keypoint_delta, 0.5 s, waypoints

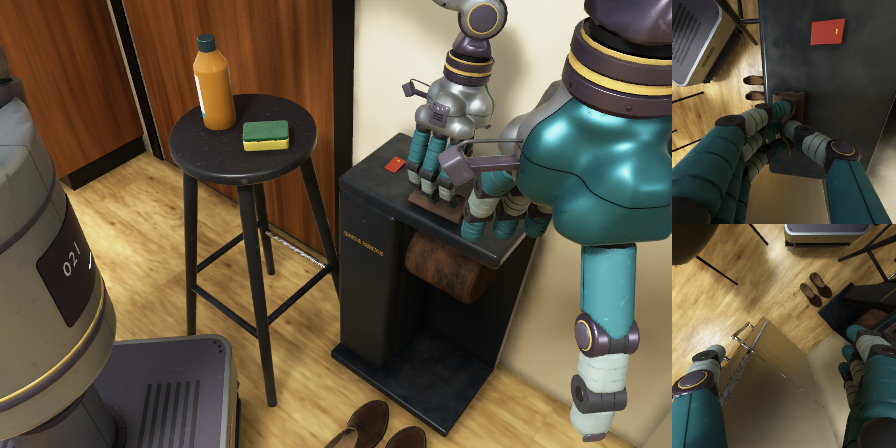R 199 436 355, 0 100 0, -9 0 100, 202, tips 0 -119 232, 37 116 235, 0 116 235, -37 116 235. L 204 728 885, -10 99 -11, 64 15 75, 1, tips 0 14 232, 37 -2 233, 0 -16 237, -37 -7 233. Camera 781, -1 68 73, 100 1 0

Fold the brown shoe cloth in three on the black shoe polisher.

R500500500t500500500i500500500m500500500r500500500 L502504504498499498504500504t500494498i500500500m500509496r500500500
